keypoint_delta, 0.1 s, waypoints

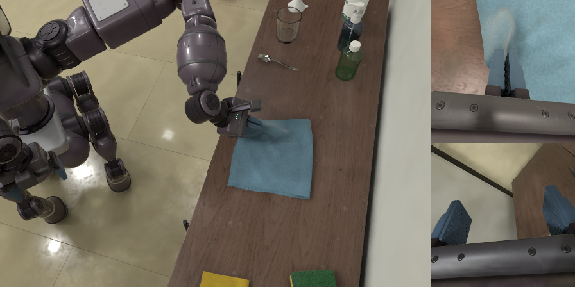R -437 736 358, 0 100 0, 89 0 46, 94. L 64 823 554, 75 66 11, -20 38 -91, 3. Camera 1691, -4 85 52, 100 5 0

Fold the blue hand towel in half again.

R500500500 L491499459505491532507476534
